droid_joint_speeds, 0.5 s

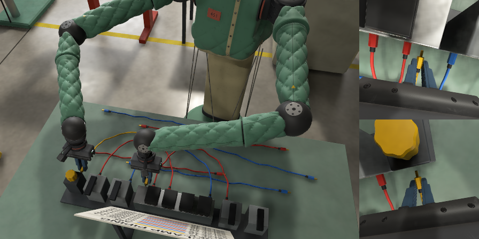R joints 71 46 -81 86 -110 71 -151, 924 -305 917, 25 6 -97, 21 -98 0, 12. L joints 84 20 -101 87 -111 75 -94, 863 -39 916, 25 6 -97, 22 -97 0, 12. Torso joints 755. Base. Camera 1284 293 1991, -55 -25 -79, -41 91 0

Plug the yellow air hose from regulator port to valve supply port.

[0.01, -0.03, 0.00, -0.06, 0.01, 0.00, -0.03, 1.00, 0.00, -0.01, 0.00, -0.05, 0.01, -0.01, -0.04, 1.00, 0.000, 0.000, 0.000, 0.000]
